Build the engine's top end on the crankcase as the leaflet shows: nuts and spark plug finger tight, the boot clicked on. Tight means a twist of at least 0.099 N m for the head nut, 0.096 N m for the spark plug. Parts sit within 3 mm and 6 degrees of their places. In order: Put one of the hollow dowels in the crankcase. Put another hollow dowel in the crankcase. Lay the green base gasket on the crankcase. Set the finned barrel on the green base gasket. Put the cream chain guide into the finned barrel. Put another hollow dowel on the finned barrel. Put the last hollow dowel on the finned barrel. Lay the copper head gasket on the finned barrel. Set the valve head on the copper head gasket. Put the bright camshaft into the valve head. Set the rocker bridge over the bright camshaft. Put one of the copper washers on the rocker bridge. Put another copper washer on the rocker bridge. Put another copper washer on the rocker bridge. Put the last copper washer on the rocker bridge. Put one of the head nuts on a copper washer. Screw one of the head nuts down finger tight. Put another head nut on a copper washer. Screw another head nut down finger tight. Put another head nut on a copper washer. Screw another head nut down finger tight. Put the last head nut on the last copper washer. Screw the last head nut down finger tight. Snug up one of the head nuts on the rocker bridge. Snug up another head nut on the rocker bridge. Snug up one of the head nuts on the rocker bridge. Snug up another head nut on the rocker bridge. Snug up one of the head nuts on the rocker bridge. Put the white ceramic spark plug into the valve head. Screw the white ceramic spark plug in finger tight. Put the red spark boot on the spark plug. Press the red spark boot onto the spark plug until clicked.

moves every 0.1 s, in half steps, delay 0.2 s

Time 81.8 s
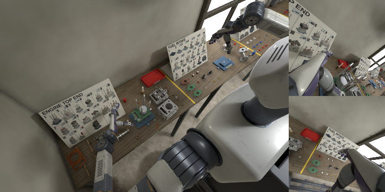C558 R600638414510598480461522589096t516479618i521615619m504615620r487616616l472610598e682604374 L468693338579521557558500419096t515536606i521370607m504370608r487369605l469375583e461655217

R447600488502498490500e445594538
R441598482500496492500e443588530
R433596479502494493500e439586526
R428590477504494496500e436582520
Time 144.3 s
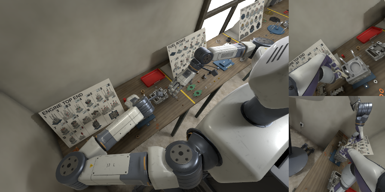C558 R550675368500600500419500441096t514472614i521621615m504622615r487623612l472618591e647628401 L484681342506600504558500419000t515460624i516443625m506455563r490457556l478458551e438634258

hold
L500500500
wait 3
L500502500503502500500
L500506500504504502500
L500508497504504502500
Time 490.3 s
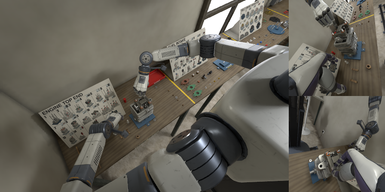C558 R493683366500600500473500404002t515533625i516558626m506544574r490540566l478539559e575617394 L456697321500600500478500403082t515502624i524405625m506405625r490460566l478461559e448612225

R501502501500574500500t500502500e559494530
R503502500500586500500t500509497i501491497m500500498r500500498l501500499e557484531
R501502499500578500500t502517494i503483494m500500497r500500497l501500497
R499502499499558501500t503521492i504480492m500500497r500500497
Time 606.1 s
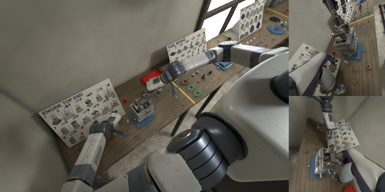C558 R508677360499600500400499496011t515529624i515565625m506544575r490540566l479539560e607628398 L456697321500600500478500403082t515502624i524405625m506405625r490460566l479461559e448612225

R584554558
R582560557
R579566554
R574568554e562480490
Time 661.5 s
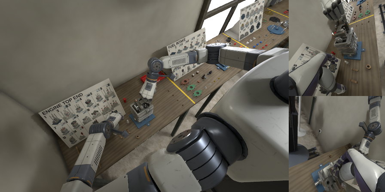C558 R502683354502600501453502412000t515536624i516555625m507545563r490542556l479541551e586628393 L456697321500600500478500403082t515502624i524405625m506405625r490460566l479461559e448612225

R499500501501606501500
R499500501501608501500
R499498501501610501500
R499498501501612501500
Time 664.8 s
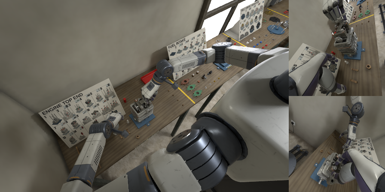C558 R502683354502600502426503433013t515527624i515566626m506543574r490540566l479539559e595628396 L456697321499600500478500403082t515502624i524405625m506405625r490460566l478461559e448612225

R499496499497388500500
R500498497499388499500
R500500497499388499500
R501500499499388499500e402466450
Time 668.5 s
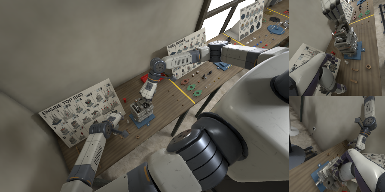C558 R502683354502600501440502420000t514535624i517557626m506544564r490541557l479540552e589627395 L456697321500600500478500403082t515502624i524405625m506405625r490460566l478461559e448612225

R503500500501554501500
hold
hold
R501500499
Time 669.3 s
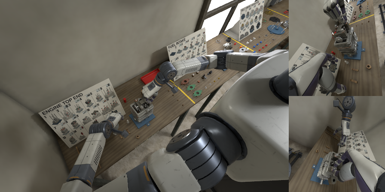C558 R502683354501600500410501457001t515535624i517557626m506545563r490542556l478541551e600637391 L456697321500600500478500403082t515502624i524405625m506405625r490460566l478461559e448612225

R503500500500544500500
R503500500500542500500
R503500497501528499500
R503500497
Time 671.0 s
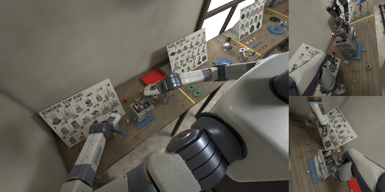C558 R502683354501600500403501525001t517535624i517557626m506545563r490543556l478541551e601649379 L456697321500600500478500403082t515502624i524405625m506405625r490460566l478461559e448612225

R502500496501510499500
R502500496501532499500
R502500496500550500500t502516495i502481492
R502500496500558500500e473526457
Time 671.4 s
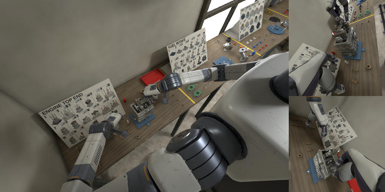C558 R502683354501600500404501527001t518535624i517557626m506545563r490543556l478541551e601650379 L456697321500600500478500403082t515502624i524405625m506405625r490460566l478461559e448612225

R502498496501548499500
hold
hold
hold
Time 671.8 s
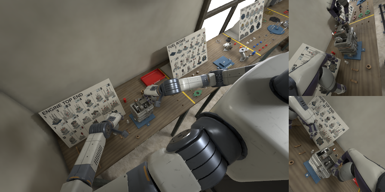C558 R502683354501600500418501557001t517535624i516557626m506545563r490543556l478541551e597654372 L456697321500600500478500403082t515502624i524405625m506405625r490460566l478461559e448612225

R500500497500522500500
R500500497500544500500
R500500497501558501500
R500500497503554500500
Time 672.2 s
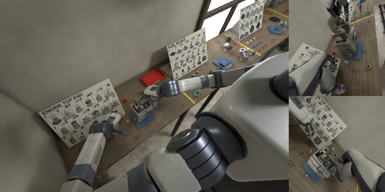C558 R502683354501600500422501562001t517535624i516557626m506545563r490543556l478541551e595655370 L456697321500600500478500403082t515502624i524405625m506405625r490460566l478461559e448612225

R500500497501536499500t501516494
hold
R499500499500506500500
hold
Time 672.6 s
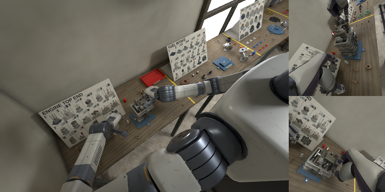C558 R502683354501600500446500584001t516535624i516557626m506545563r490543556l478541551e590658361 L456697321500600500478500403082t515502624i524405625m506405625r490460566l478461559e448612225

hold
hold
Rt502508498i502491497
R501500499t501500500i500499500
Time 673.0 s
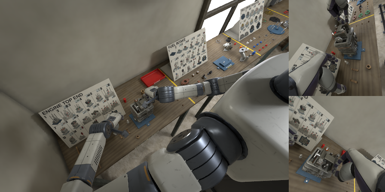C558 R502683354501600500448500586001t515535624i516557626m506545563r490543556l478541551e589658361 L456697321500600500478500403082t515502624i524405625m506405625r490460566l478461559e448612225

Rt500498500i499502500
Rt500496500i499504500
Rt500491500i499509499m500500502r500499502l500500501
Rt500494500i499510499m500497504r501497503l501497503
Rt500497500i500506499m500499507r500499505l501498505
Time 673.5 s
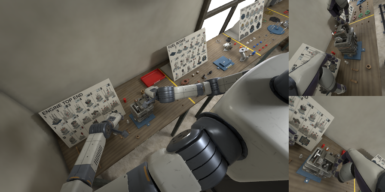C558 R502683354501600500448500586006t515531624i515560626m506545563r490543556l478541551e589658361 L456697321500600500478500403082t515502624i524405625m506405625r490460566l478461559e448612225

Ri500501500m500500504r500499503l501499503
R499500501500488500500t500501500m500500503r500501505l501500502
R499500501500468500500i500498500m500500502l500500502e519488532
R500498503499442499500m500500502l500500502e536480555
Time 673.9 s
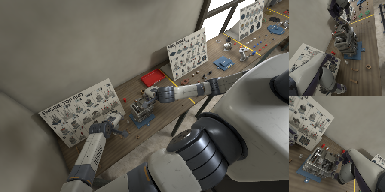C558 R502683354501600500448500586014t515527624i515568625m507543569r490541561l478539555e589658361 L456697321500600500478500403082t515502624i524405625m506405625r490460566l478461559e448612225

R501498501499416499500m500500502r500500502l500500502e549468575
R501498501497396500500m500500502e555456586
R499498499497390500500m499501503r500499502l501500502e548444587
R496498493496388501500m499501503r500499501e532438583
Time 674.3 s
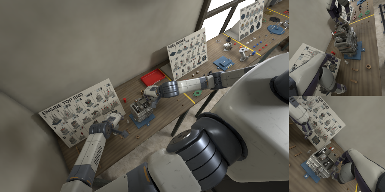C558 R502683354502600501418501557012t515527624i515567625m507543571r490542565l478539558e595655369 L456697321500600500478500403082t515502624i524405625m506405625r490460566l478461559e448612225

R493500487496388501500e517432575
R494500494497388500500e499428568
R497498500497390500500e479430553
R500500506497388500500e461442537
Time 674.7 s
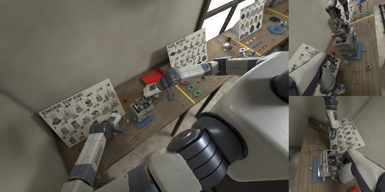C558 R502683353502600501401502488012t515527624i515566625m506543574r490541566l479539559e601644385 L456697321500600500478500403082t515502624i524405625m506405625r490460566l478461559e448612225

R503500506496388501500
R500500503496398501500
R499500499497418500500
R497500497499446499500
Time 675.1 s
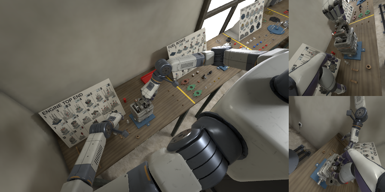C558 R502683354501600501434501425013t515527624i515566625m506543574r490541566l479539559e595633393 L456697321499600500478500403082t515502624i524405625m506405625r490460566l478461559e448612225

hold
hold
hold
hold
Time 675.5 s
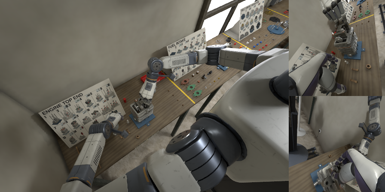C558 R501683353501600500461501408013t515527624i515566625m506543574r490541566l479539559e587630392 L456697321500600500478500403082t515502624i524405625m506405625r490460566l478461559e448612225

Rt500505500i500496500
hold
Rt500505500i500495500
Rt500504500i500495500
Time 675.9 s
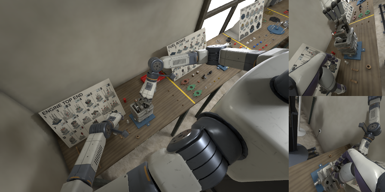C558 R502683354501600500461501408011t515528624i515565625m506543574r490541566l479539559e587630392 L456697321499600500478500403082t515502624i524405625m506405625r490460566l478461559e448612225

R500500500t500504500i501495500
Rt500504500i501495500
Rt500501499i500498499
R500500500500512500500t501507497i501492497m500500499r500500499l500500499
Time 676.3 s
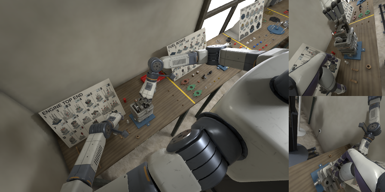C558 R502683354501600500461501408003t515534625i516560626m506543574r490541566l479539559e587630392 L456697321500600500478500403082t515502624i524405625m506405625r490460566l478461559e448612225

R501500501500526500500t501513495i502486495m500500497r500500497l500500497
R501500501500546500500t502517494i503484494
R501500501500556500500i503484494m500500497r500500497l501500497
R501500501500554500500m500500497r500500497l501501498
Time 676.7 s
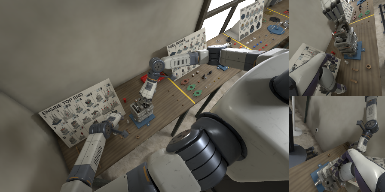C558 R502683354501600500452501413001t514535624i516558625m506544572r490541564l479539557e589630392 L456697321500600500478500403082t515502624i524405625m506405625r490460566l478461559e448612225

R500498500501542501500m500500497l500501498
R500500500501524501500t505515495m500500497r500500497l500500498
Rt506515495m500500497l500500498
R499500501500502500500m500500497r500501497l500501498
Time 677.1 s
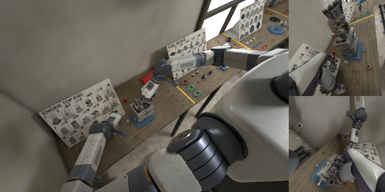C558 R502683354501600500426501432000t512536623i517558625m506544569r490541561l479540554e595632393 L456697321500600500478500403082t515502624i524405625m506405625r490460566l478461559e448612225

hold
Rm500500497r500501498l500501499
Rt506492500i499503500l500500499
hold
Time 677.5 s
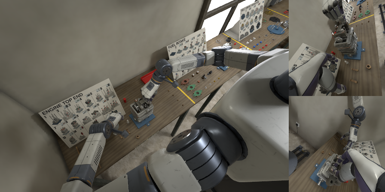C558 R502683354501600500425501434000t513535624i517558625m506544566r490541558l479541552e596633393 L456697321500600500478500403082t515502624i524405625m506405625r490460566l478461559e448612225

Rt507492500i499503500
Rt505493500i499503500
Rt504498501i499503500
Rt502500501i501504500
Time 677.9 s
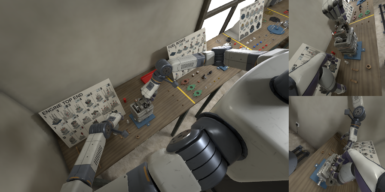C558 R502683354501600500425501434009t519528624i516561625m506544564r490542557l479541551e596633393 L456697321500600500478500403082t515502624i524405625m506405625r490460566l478461559e448612225

hold
Ri502502500
Ri502501500
Ri502501500
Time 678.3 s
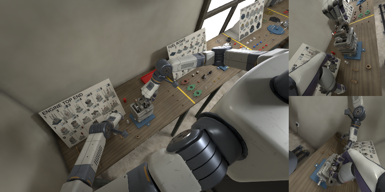C558 R502683354501600500425501434013t522526625i517565625m506544563r490542557l479541551e596633393 L456697321500600500478500403082t515502624i524405625m506405625r490460566l478461559e448612225

Ri502501500
Ri502501500
Ri502500500
hold
R500500500500494500500
R499502501500488500500
R497502503500482500500
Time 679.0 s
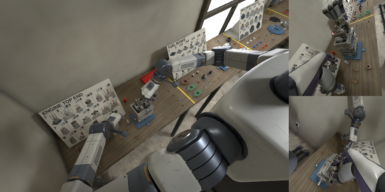C558 R502683354501600500425501434014t522526625i521566625m506544563r490542557l479541551e596633393 L456697321500600500478500403082t515502624i524405625m506405625r490460566l478461559e448612225

R496504504499476501500
R494504503499474501500
R496504501499476501500
R499502501500482500500
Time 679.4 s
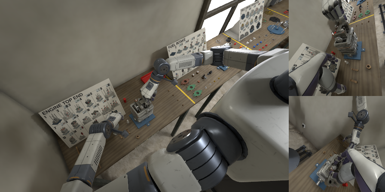C558 R501683354500600500434500425014t522526625i521566625m506544563r490542557l479541551e594632393 L456697321500600500478500403082t515502624i524405625m506405625r490460566l478461559e448612225

R499500501500486500500
hold
hold
hold
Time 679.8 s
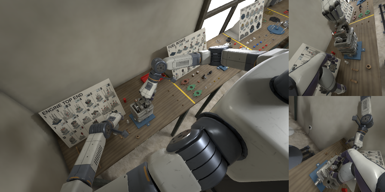C558 R501684355500600500443500418014t522526625i521566625m506544563r490542557l479541551e591632392 L456697321500600500478500403082t515502624i524405625m506405625r490460566l478461559e448612225

R499500501
hold
R499500501
R499500501
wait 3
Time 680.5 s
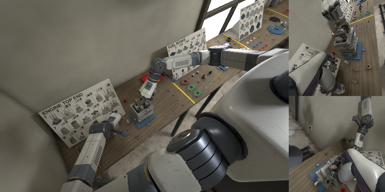C558 R500684355500600500444500417014t522526625i521566625m506544563r490542557l479541551e591632392 L456697321500600500478500403082t515502624i524405625m506405625r490460566l478461559e448612225

Rt500514499i500492499
Rt501520496i500488496
Rt501520495i500488496
Rt502523492i500488495
R499500499t502525490
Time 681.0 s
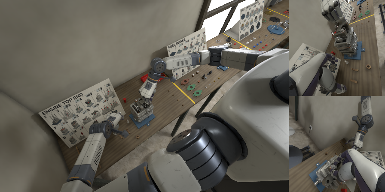C558 R500684355500600500444500417002t522535624i521560624m506544563r490542557l479541551e591632392 L456697321500600500478500403082t515502624i524405625m506405625r490460566l478461559e448612225

Rt502526488
Rt503525488
Rt504524488
Rt504523489
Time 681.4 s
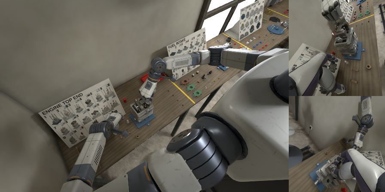C558 R500684355500600500444500417000t523539624i522561624m506544563r490542557l479541551e591631392 L456697321499600500478500403082t515502624i524405625m506405625r490460566l478461559e448612225

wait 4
R497498494
hold
hold
hold
R500496494
hold
hold
R497496494
hold
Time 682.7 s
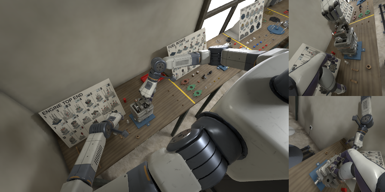C558 R500684356500600500444500417000t524539623i523562624m506544563r490542557l479541551e591631393 L456697321500600500478500403082t515502624i524405625m506405625r490460566l478461559e448612225

hold
Rt502517493i498488495
Rt503519493
Rt504519493
Rt505519492
R499496496t506519492
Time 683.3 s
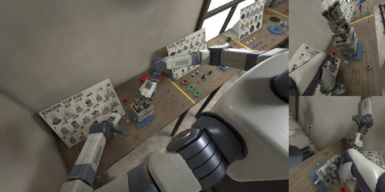C558 R500683356500600500444500417000t524539624i522562624m506544563r490542557l479541551e591631392 L456697321500600500478500403082t515502624i524405625m506405625r490460566l478461559e448612225

Rt506518492
hold
hold
hold
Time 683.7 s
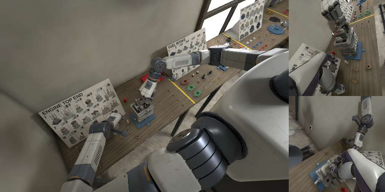C558 R500683356500600500444500417000t527539624i521561624m506544563r490542557l479541551e591631392 L456697321500600500478500403082t515502624i524405625m506405625r490460566l478461559e448612225

Rt498488500i500506500
Rt498490499i499506499
Rt498490499
Rt498490500i500505500
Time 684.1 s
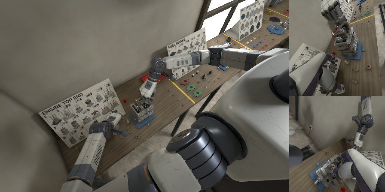C558 R500683356500600500444500417000t528538623i521562624m506544563r490542557l479541551e591631392 L456697321500600500478500403082t515502624i524405625m506405625r490460566l478461559e448612225

Rt497495501i500501501
Rt497499502i500498501
Ri500496501
Ri501498501
